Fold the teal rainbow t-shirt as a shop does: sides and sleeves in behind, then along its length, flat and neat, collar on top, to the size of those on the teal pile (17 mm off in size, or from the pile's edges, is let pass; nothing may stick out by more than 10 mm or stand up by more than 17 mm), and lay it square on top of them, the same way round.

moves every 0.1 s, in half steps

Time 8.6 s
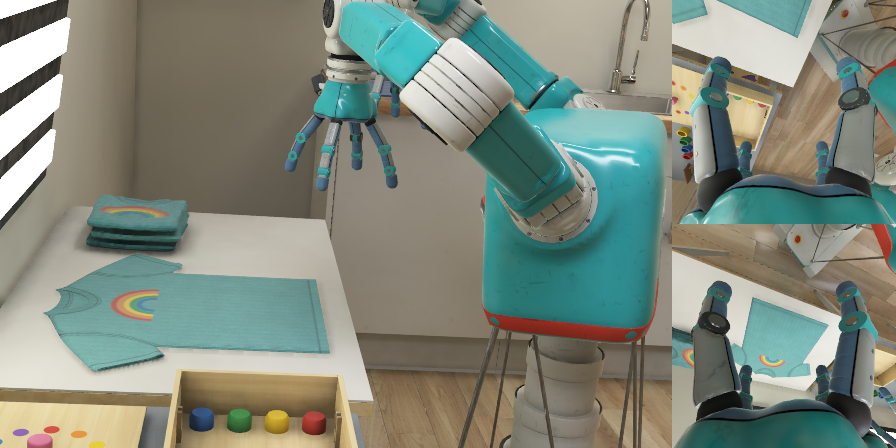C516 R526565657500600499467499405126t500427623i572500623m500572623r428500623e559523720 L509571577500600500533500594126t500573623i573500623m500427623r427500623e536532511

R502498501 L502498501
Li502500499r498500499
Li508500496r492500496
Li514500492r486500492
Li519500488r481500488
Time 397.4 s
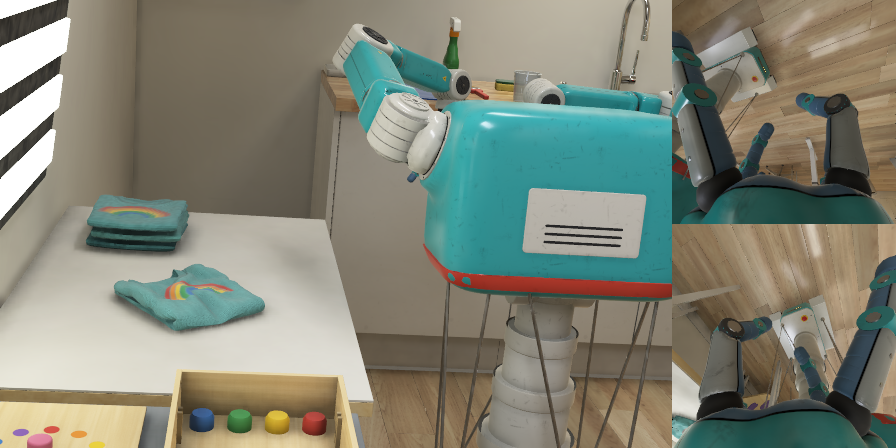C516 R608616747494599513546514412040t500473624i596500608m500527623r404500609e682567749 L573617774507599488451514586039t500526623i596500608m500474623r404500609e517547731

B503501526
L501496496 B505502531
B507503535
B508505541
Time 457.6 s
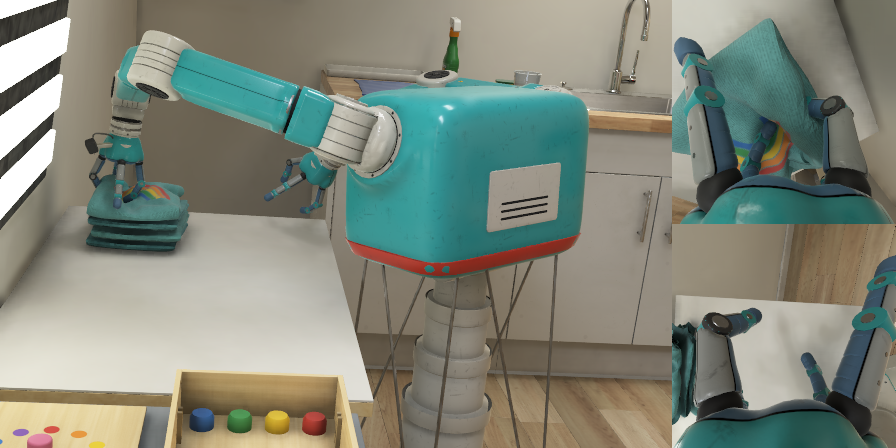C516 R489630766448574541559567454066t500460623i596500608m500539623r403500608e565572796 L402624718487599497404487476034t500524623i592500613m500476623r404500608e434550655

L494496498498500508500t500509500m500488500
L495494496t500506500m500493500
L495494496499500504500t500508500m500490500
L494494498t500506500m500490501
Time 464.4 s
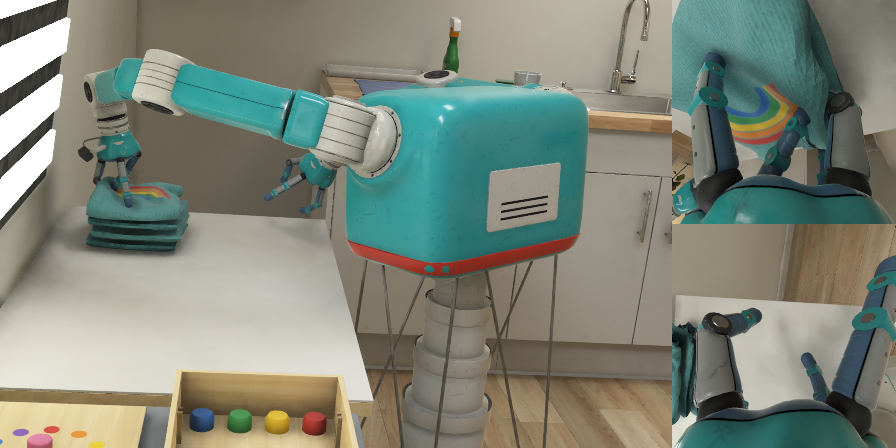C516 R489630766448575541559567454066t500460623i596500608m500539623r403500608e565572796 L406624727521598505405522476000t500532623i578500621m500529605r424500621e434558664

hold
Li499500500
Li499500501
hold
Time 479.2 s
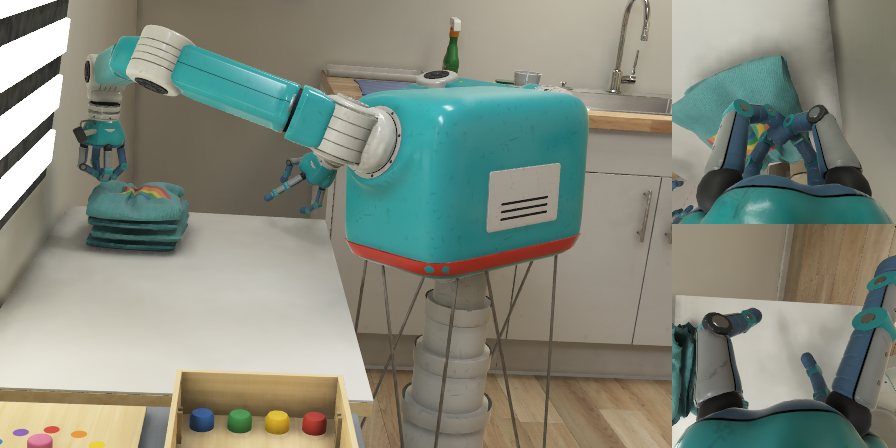C516 R489630766448575541559567454066t500460623i596500608m500539623r403500608e565572796 L396617712497600498413497451000t500494595i505500606m500494607r496500606e434548652

L502528494m500498413r493500411
L501526498
L501522498i505500414m500497413
L503516499t500509516
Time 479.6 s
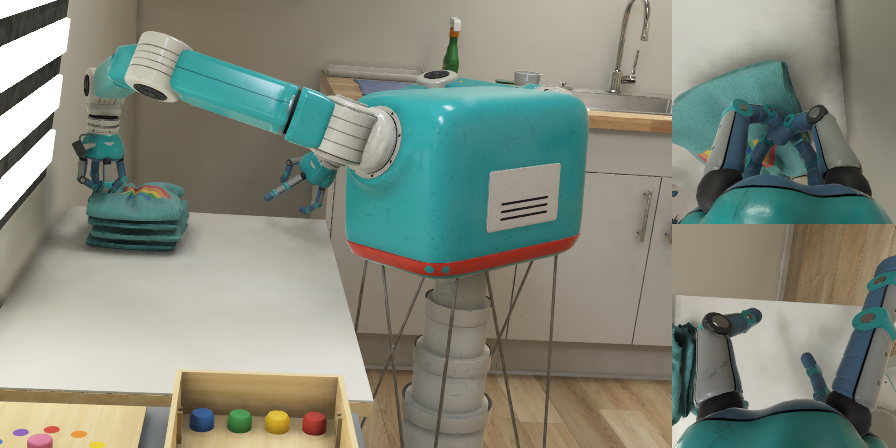C516 R489630766448575541559567454066t500460623i596500608m500539623r403500608e565572796 L396623712497600498413497451000t500495594i505500605m500493606r496500605e433550652

L503510499i503500414m500498413r495500412
L501508498i502500414m500499413r496500412
L501504498i501500414m500500413r497500412
Li500500414m500501413
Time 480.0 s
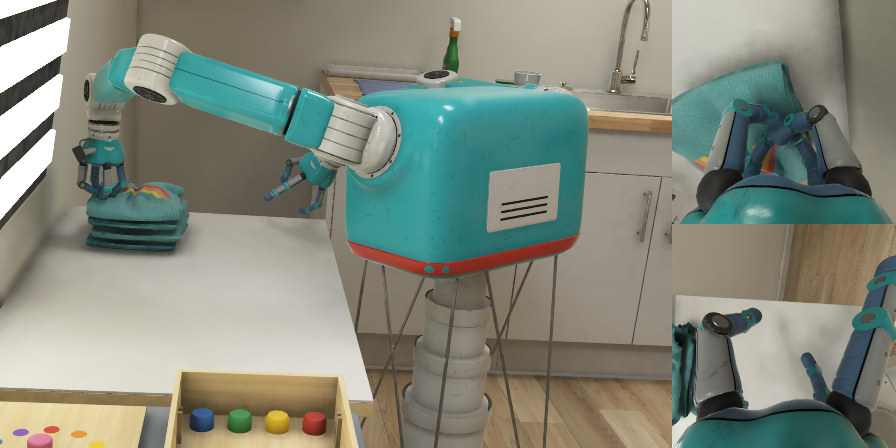C516 R489630766448574541559567454066t500460623i596500608m500539623r403500608e565572796 L396625712497600498413497451000t500495594i505500605m500493606r496500605e433552652

Lt500507516r498500412
Lt500507517i499500414m500502413
Lr499500412
L500494500
L500480500i498500414m500503412
L503464499t500508517
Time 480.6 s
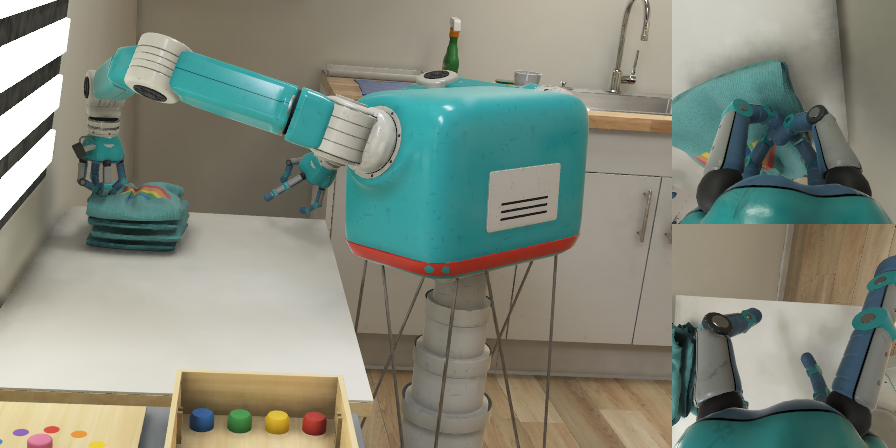C516 R489630766448575541559567454066t500460623i596500608m500539623r403500608e565572796 L396623712497600498413497451000t500494594i505500605m500493606r496500605e433551652

L503460499r500500412
L502466501t500508517
L500472508t500508518i497500414m500504412
L499478516i498500414m500503412
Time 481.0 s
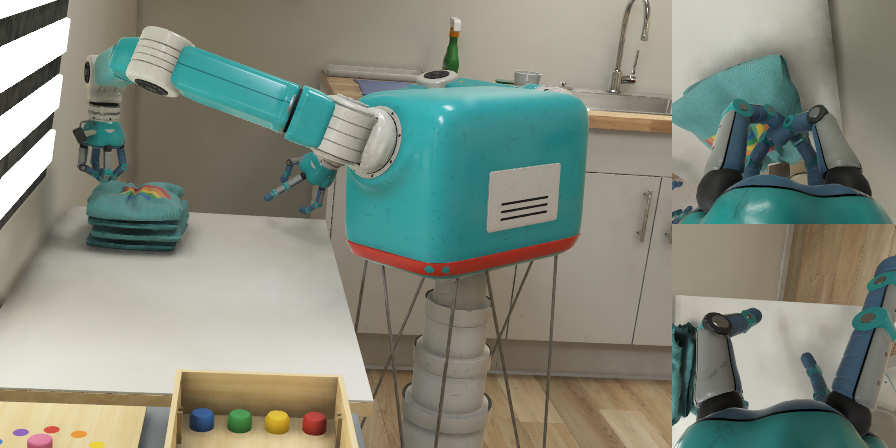C516 R489630766448574541559567454066t500460623i596500608m500539623r403500608e565572796 L396616713497600498413497451000t500494595i505500605m500493606r496500605e434548652

L499486525r499500412
L499494531t500509517i499500414m500502412
L498504533
L500514527t500508517m500501412r498500412
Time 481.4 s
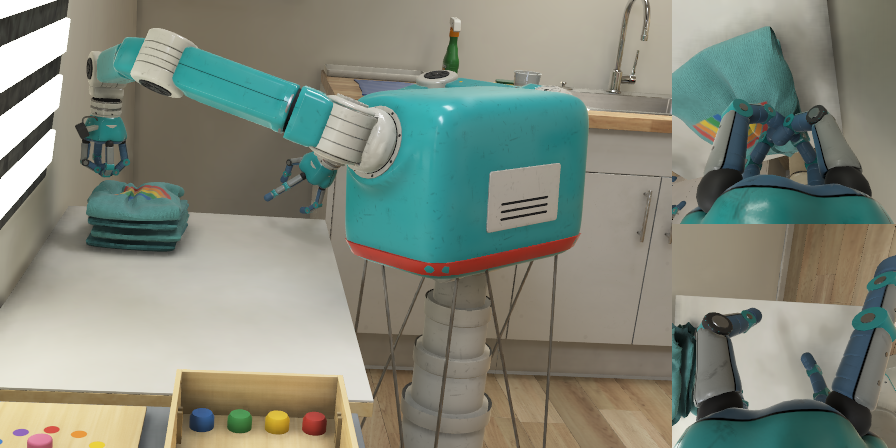C516 R489630766448575541559567454066t500460623i596500608m500539623r403500608e565572796 L396616720497600498413497451000t500494594i505500605m500493606r496500605e434550659

L500522515t500508516
L501526504t500508517i500500414
L500522500t500508516m500500413r497500412
L501520498
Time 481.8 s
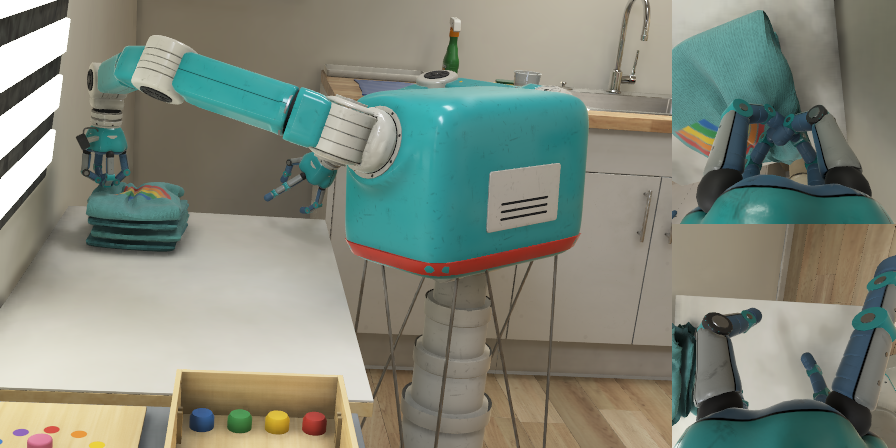C516 R489630766448575541559567454066t500460623i596500608m500539623r403500608e565572796 L396622721497600498413497451000t500495594i505500605m500493606r496500605e434553661

L501514498
L503510499t500508517i499500414m500501412r498500412
L503506499t500507517
L501504498m500502412r499500412
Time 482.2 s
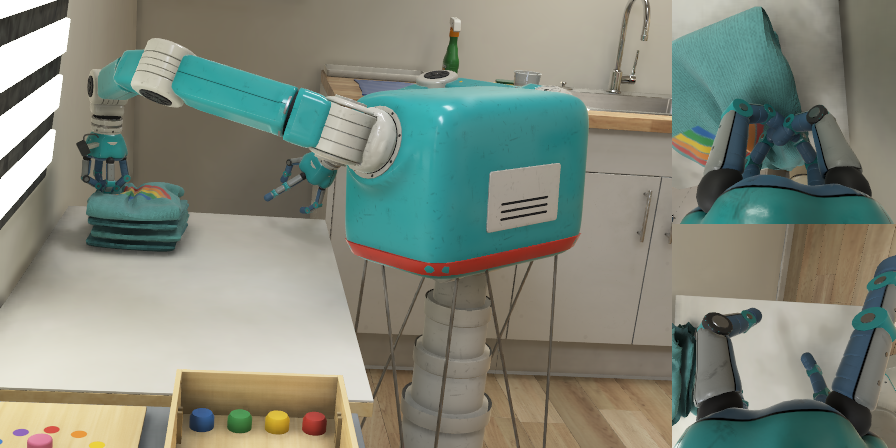C516 R489630766448575541559567454066t500460623i596500608m500539623r403500608e565572796 L396625721497600498413497451000t500494594i505500605m500493606r496500605e434554662

Li498500414
Lt500508517
Lt500508518m500503412
Lr500500412
L501494498
L501486498i497500414m500504412
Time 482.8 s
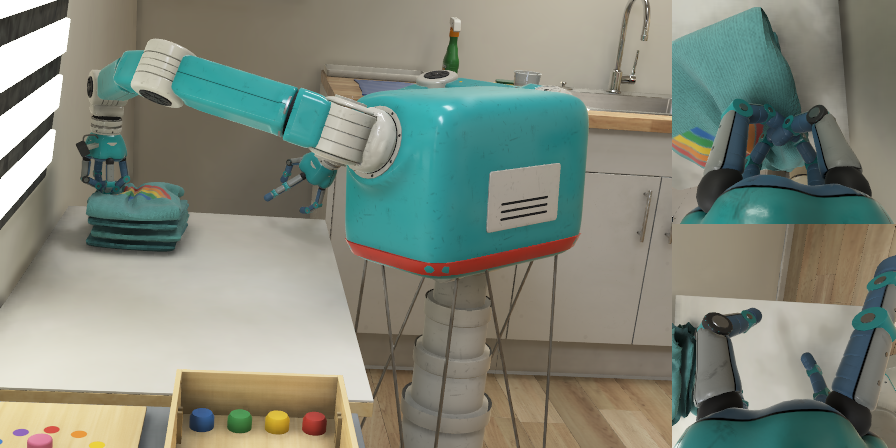C516 R489630766448575541559567454066t500460623i596500608m500539623r403500608e565572796 L396625721497600498413497451000t500493595i505500605m500493606r496500605e434554662

L503476499t500509518
L503470499
L502466501
L502466507t500511519
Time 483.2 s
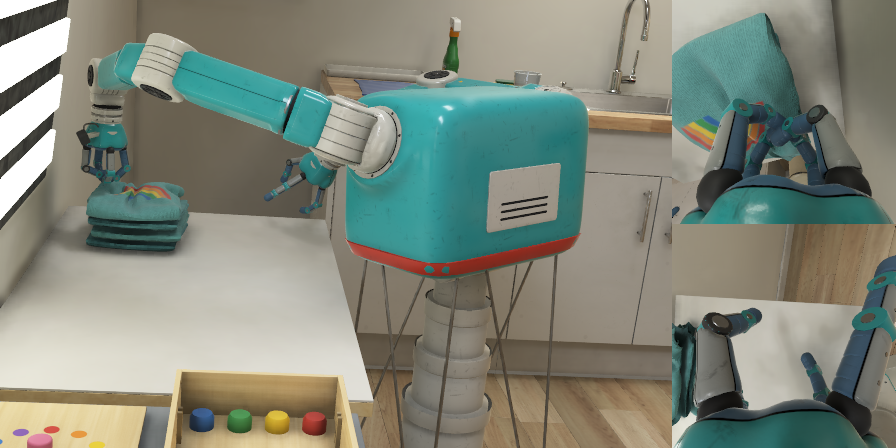C516 R489630766448574541559567454066t500460623i596500608m500539623r403500608e565572796 L396618721497600498413497451000t500492595i505500605m500493606r496500605e434552661

L502470513t500510518i498500415m500503413
L504474520i498500415
L506476527t500511519m500501412r499500413
L508482530t500511518i500500414r497500412
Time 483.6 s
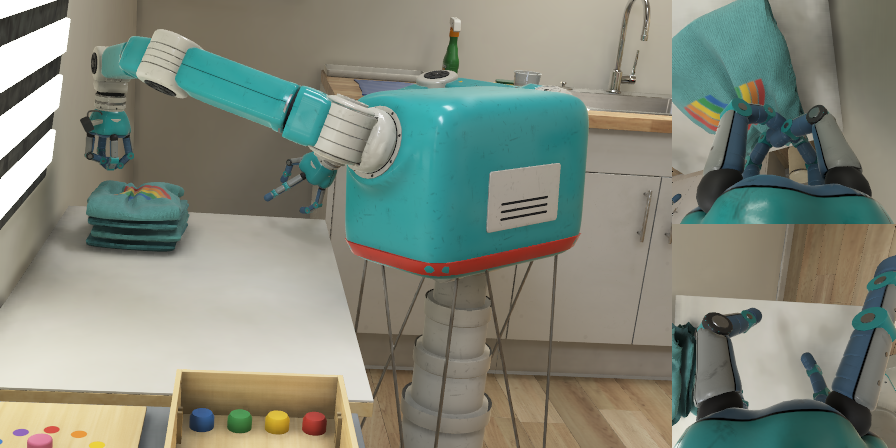C516 R489630766448574541559567454066t500460623i596500608m500539623r403500608e565572796 L396614726497600498413497451000t500491594i505500604m500493605r496500604e436551665

L507488525m500500413r497500413
L504492514i501500415
Lm500502414r499500414
Li498500416m500501415r497500413
Li499500417m500499414r498500415
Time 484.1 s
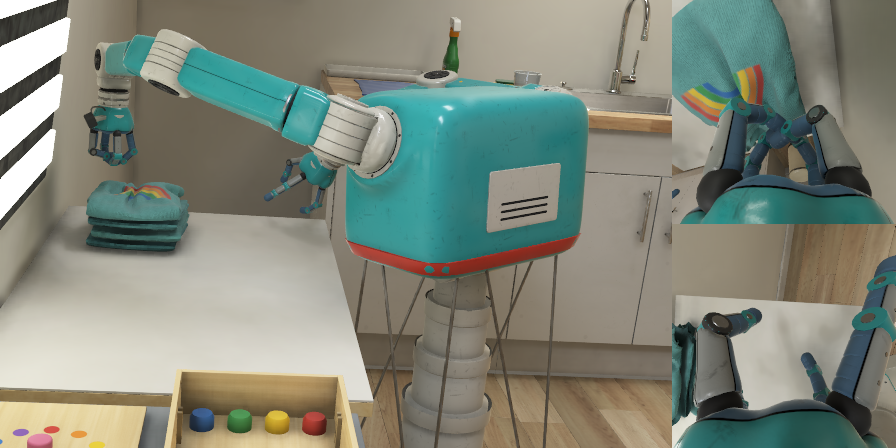C516 R489630766448574541559567454066t500460623i596500608m500539623r403500608e565572796 L397613729497600498413497451000t500491593i505500603m500493604r495500602e437551669

L500500500i501500416m500501415r496500414
L498508508i499500417m500503414r498500415
L497516518t500511519i497500416m500500414
L497520522t500511521i501500416m500501415r496500414
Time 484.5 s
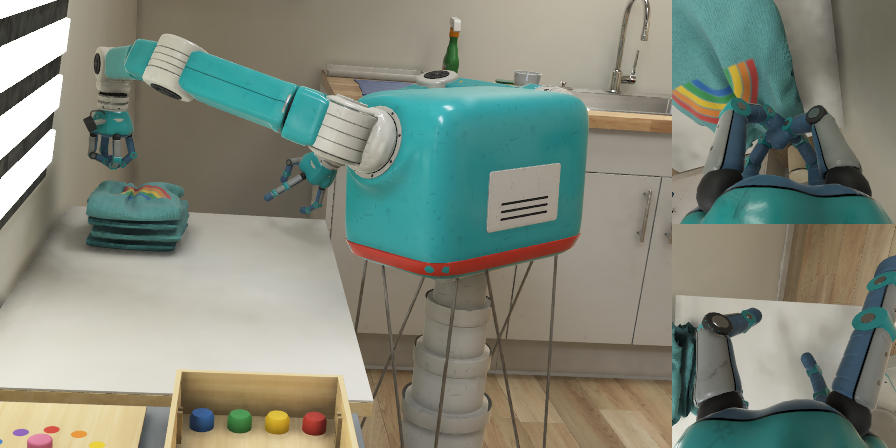C516 R489630766448575541559567454066t500460623i596500608m500539623r403500608e565572796 L396616732497600498413497451000t500493591i505500602m500493603r495500602e437553671

L498520520i499500417m500499415r497500416
L498526512t500510521i502500416m500499414r498500415
L499532502i500500417m500501415r495500415
L501530498i502500416m500498415r497500416
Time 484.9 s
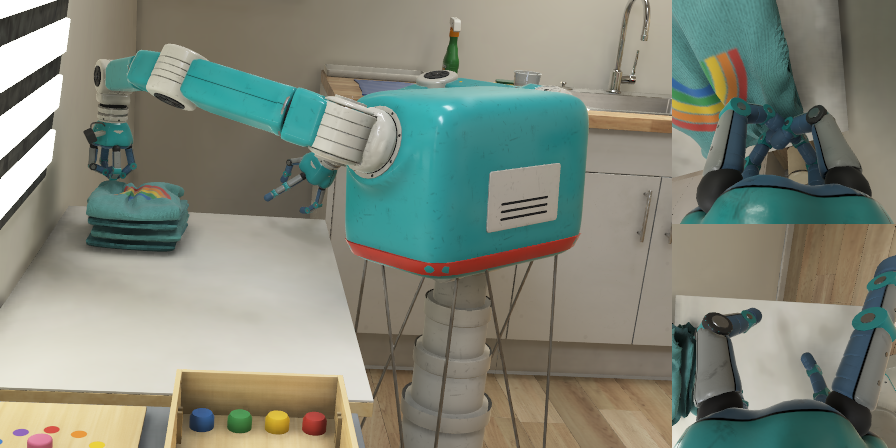C516 R489630766448575541559567454066t500460623i596500608m500539623r403500608e565572796 L396621734497600498413497451000t500493591i505500602m500493603r495500602e438557676

L501524498i500500417m500499416
L501518498i501500416m500501415r496500415
L503514499i499500417m500500414r498500416
L503510499i496500417m500502415r499500416
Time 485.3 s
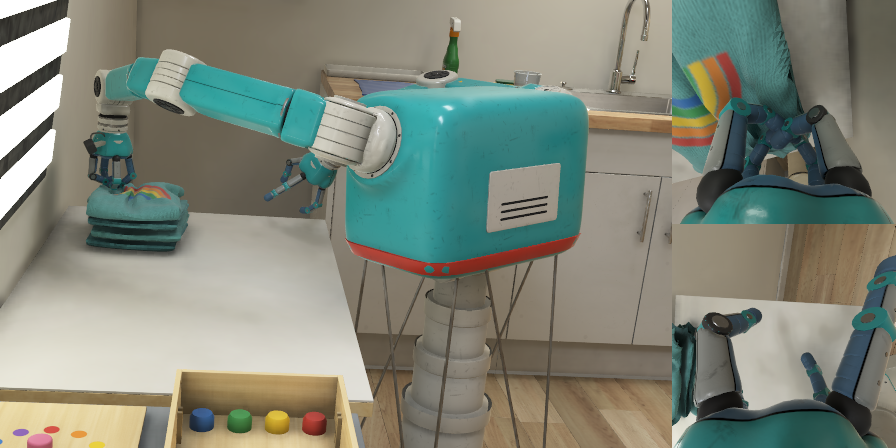C516 R489630766448575541559567454066t500460623i596500608m500539623r403500608e565572796 L396627734497600498413497451000t500492591i505500602m500492603r495500602e438560676

L501504498t500511522i499500416m500503415r498500415
L500500500i497500417m500501414r500500416
Lt500511522i501500416m500502414r501500416
Li505500413m500504415r498500415
Li514500411m500506414r499500414
L503494499i514500413m500502414r501500416
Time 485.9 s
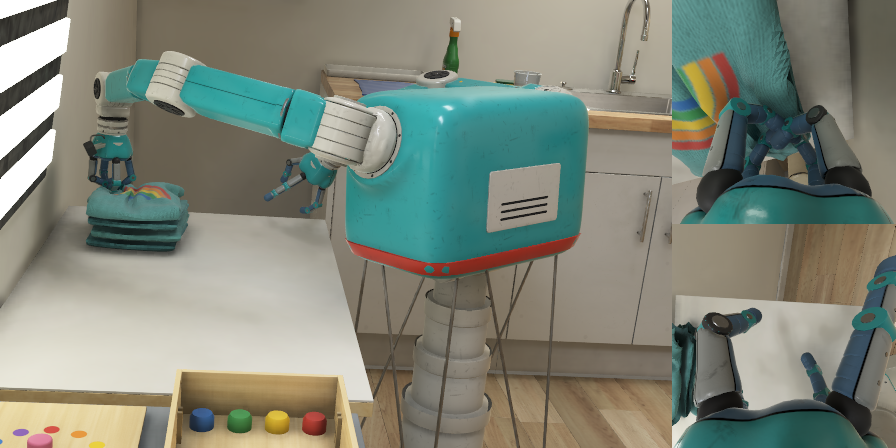C516 R489630766448575541559567454066t500460623i596500608m500539623r403500608e565572796 L396627734497600498413497451000t500493591i505500602m500492603r495500602e438561676

L503478499i517500416m500504415r503500415
L501462498i511500415m500505415r500500415
L501458498i499500415m500503414r501500416
L501462498i499500416r503500415
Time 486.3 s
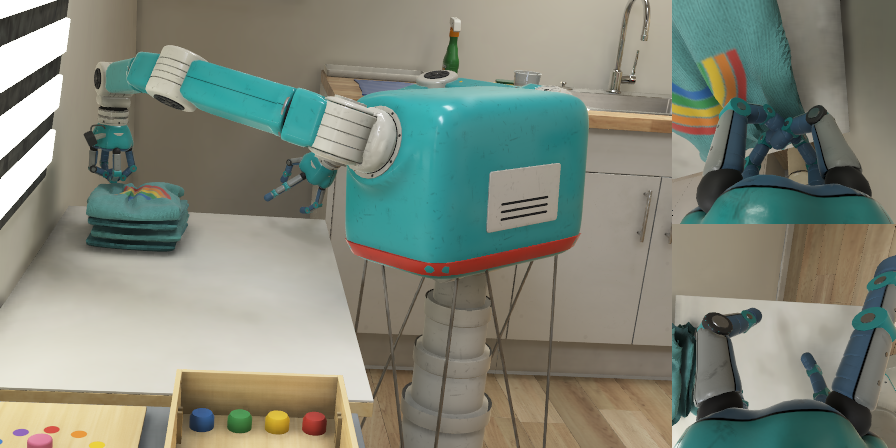C516 R489630766448574541559567454066t500460623i596500608m500539623r403500608e565572796 L396622734497600498413497451000t500492591i505500602m500492603r495500602e438558675

L499468496i496500417m500505415r499500415
L499476489i498500416m500507414r501500416
L496482478t500511523i497500418m500502414
L494488467t500511522i499500417m500504415r499500415
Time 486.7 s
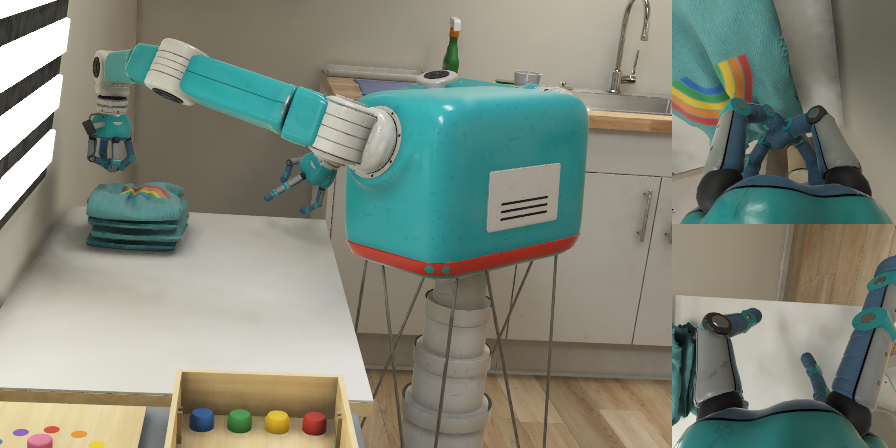C516 R489630766448575541559567454066t500460623i596500608m500539623r403500608e565572796 L395616732497600498413497451000t500492591i505500602m500492603r495500602e437555673

L494502465t500511522i497500418
L494514471t500511521i499500417m500502414r500500416
L497526482i498500418r502500416
L500530494i496500417m500503415r498500416
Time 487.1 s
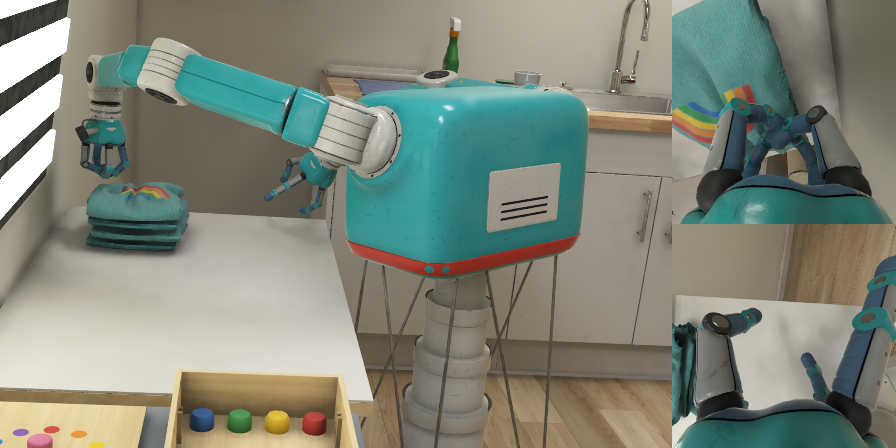C516 R489630766448575541559567454066t500460623i596500608m500539623r403500608e565572796 L394620726497600498413497451000t500493591i505500602m500492603r495500602e435555667

L503530499i499500417m500505415r499500417
L503524499i497500418m500501414
L501518498i500500417m500503416r497500416e502502507
L501512498i498500418m500504415r498500416e500502506
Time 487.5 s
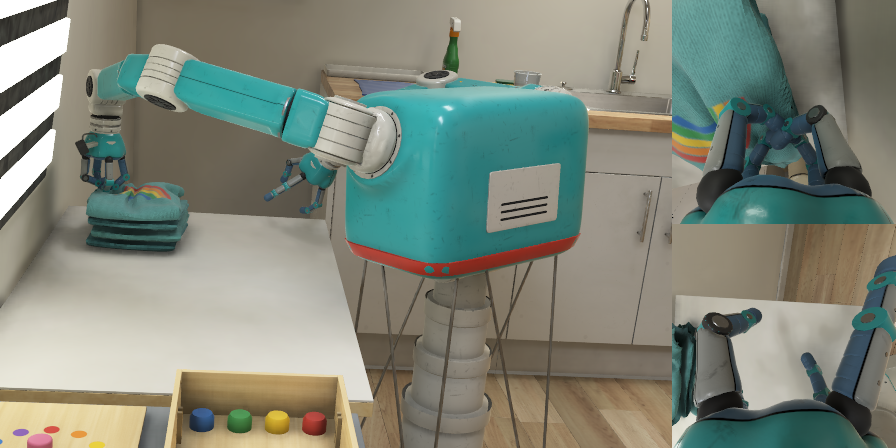C516 R489630766448575541559567454066t500460623i596500608m500539623r403500608e565572796 L394626726497600498413497451000t500492591i505500602m500492603r495500602e435557668

L502506501t500511522i499500417m500502415r500500417
L501504498i497500418m500503414r502500416
Lt500511523m500504416r499500416
Lt500510522i499500417m500506415r500500417
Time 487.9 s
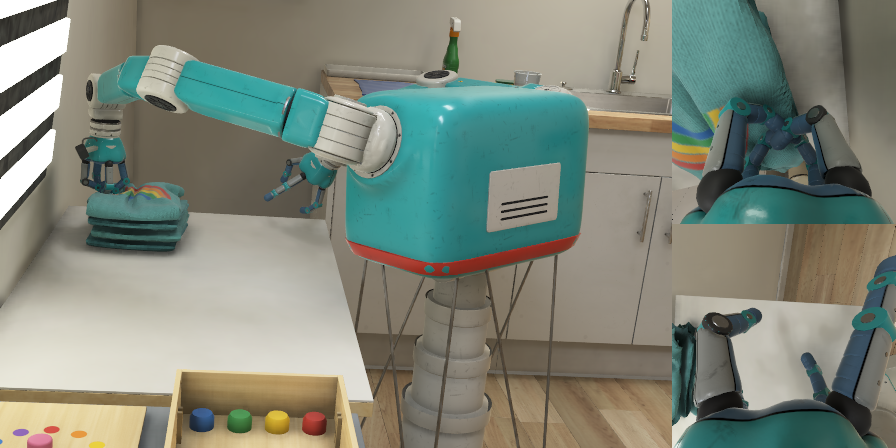C516 R489630766448575541559567454066t500460623i596500608m500539623r403500608e565572796 L394627726497600498413497451000t500493591i506500601m500492603r495500601e435558668

Li498500417m500503415r501500416
Lt500510523i497500418m500504416r499500416
L501494498i494500417m500506416r500500415
L501478498i498500417m500503415r501500416
L503462499i496500418m500504415r503500415
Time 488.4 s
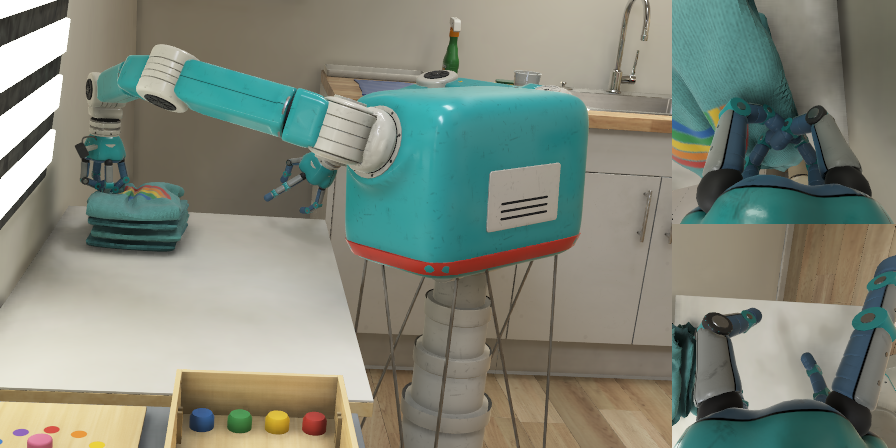C516 R489630766448575541559567454066t500460623i596500608m500539623r403500608e565572796 L394626726497600498413497451000t500492591i506500601m500492603r495500601e435557668

L502458501t500511523m500505416r500500415
L503462499i498500417m500507415r501500416
L502468494m500503415r502500416
L502474488i496500418m500505416r500500415
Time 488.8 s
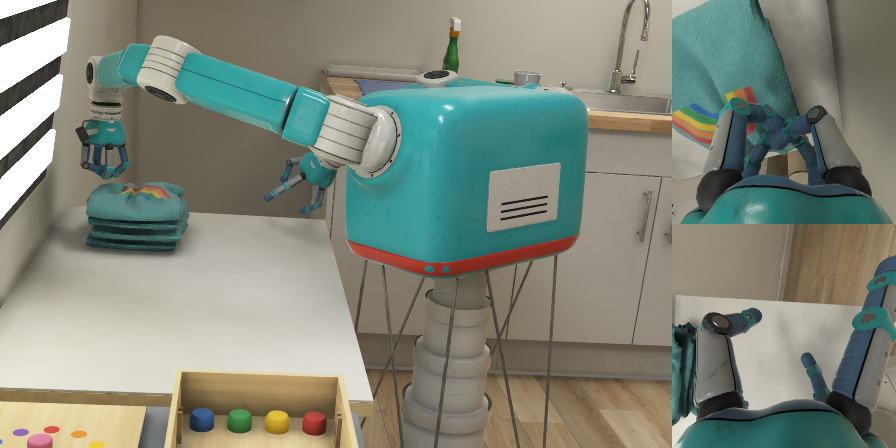C516 R489630766448575541559567454066t500460623i596500608m500539623r403500608e565572796 L394618726497600498413497451000t500492591i506500601m500492602r495500601e435553667

L501482475i495500418
L500490466t500511523i499500418m500503415r501500417
L499502464i497500419r502500416
L501514469t500511522m500504416r498500416
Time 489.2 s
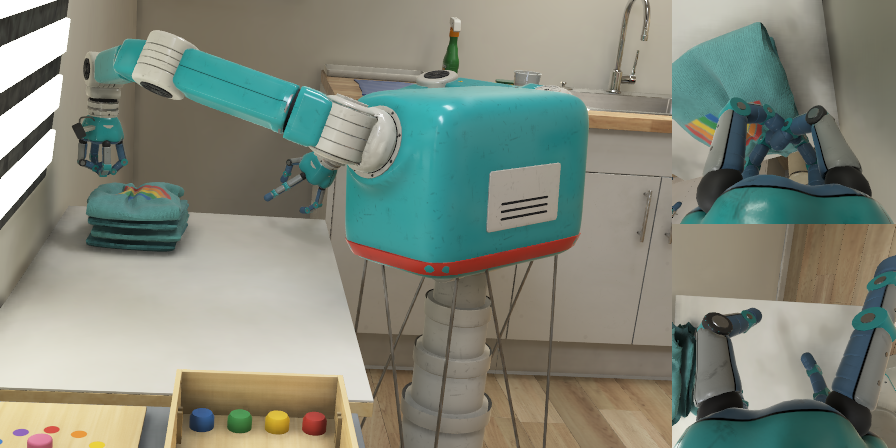C516 R489630766448574541559567454066t500460623i596500608m500539623r403500608e565572796 L394617719497600498413497451000t500492590i506500601m500492602r495500601e434551660

L502526480i499500418m500506415r500500418
L500532492m500502415
L501530498i498500419m500504416r497500417
L503524499i496500419r498500417
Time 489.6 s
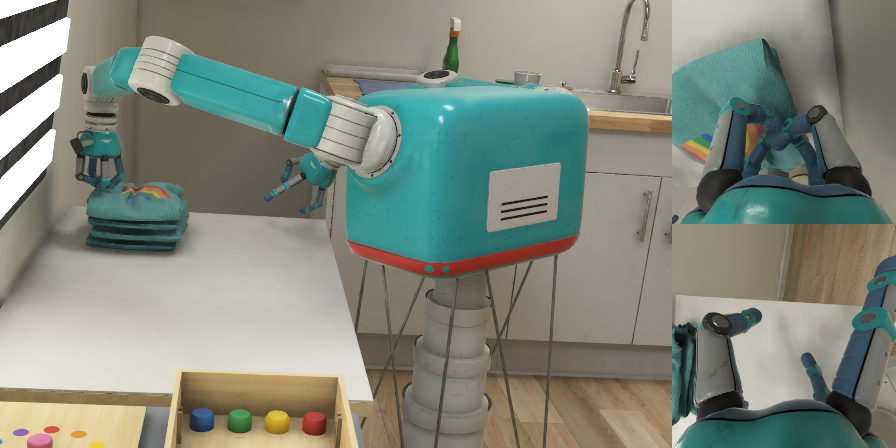C516 R489630766448575541559567454066t500460623i596500608m500539623r403500608e565572796 L394623717497600498413497451000t500492590i506500601m500492602r495500600e433553658

L503516499i500500419m500502416r499500419
L501512498t500511523i498500420m500503416r502500418
L500508500t500511524i497500421m500505418r498500418
L501504498i495500421m500505418r499500419
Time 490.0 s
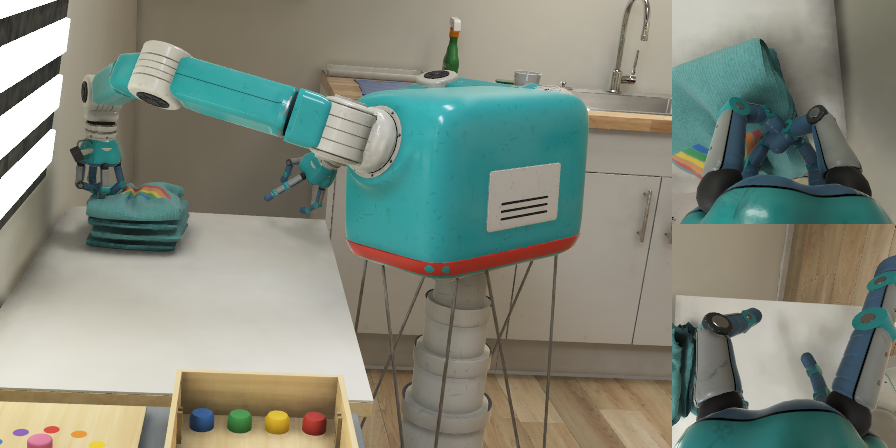C516 R489630766448575541559567454066t500460623i596500608m500539623r403500608e565572796 L394627717497600498413497451000t500493587i506500598m500491600r494500598e433555659

L501500498m500506419
Li494500422
hold
L503498499r500500421
Lt500510528r501500420
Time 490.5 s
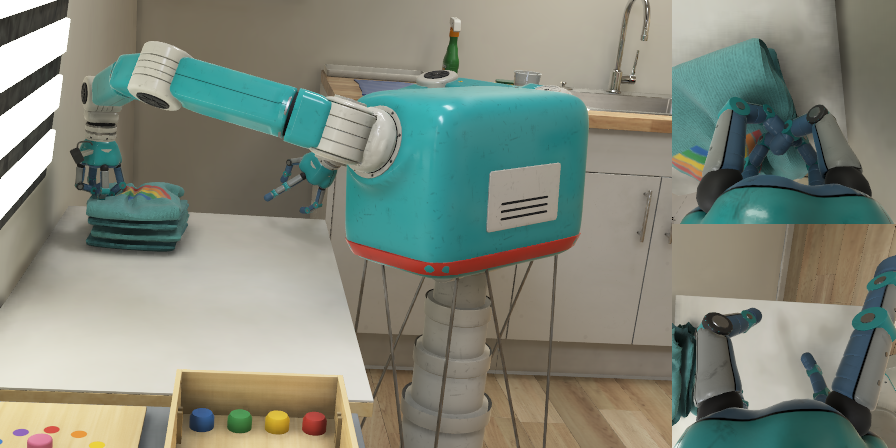C516 R489630766448575541559567454066t500460623i596500608m500539623r403500608e565572796 L394627717497600498413497451000t500493585i507500597m500491599r494500596e433555658

Li496500420
L501494498t500510528i503500416
L501478498i508500414
L500462500i499500418
L502458501t500511529i495500422
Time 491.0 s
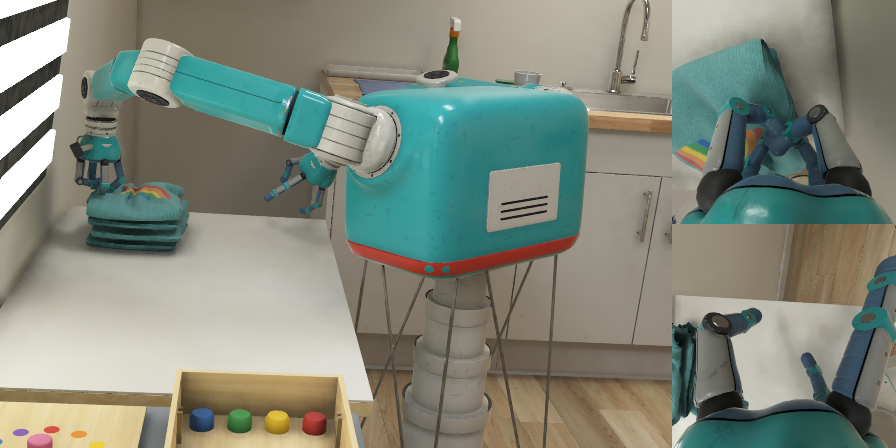C516 R489630766448575541559567454066t500460623i596500608m500539623r403500608e565572796 L394624717497600498413497451000t500493584i507500595m500492598r494500595e433553658

L503462499i494500423r501500422
L502470494t500510530
L501474490
L503482478i494500424r500500422
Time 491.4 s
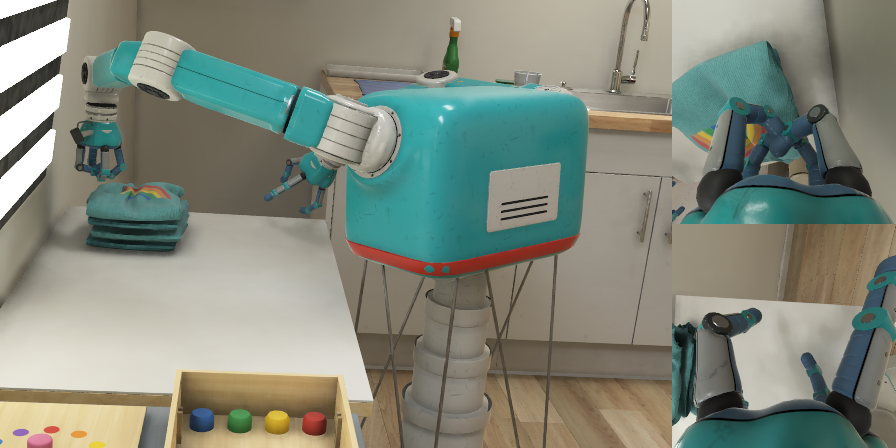C516 R489630766448575541559567454066t500460623i596500608m500539623r403500608e565572796 L394617716497600498413497451000t500493583i507500595m500492597r494500594e434550656

L504490468
L504500466t500510529r500500423
L503512470r499500423
L502526480
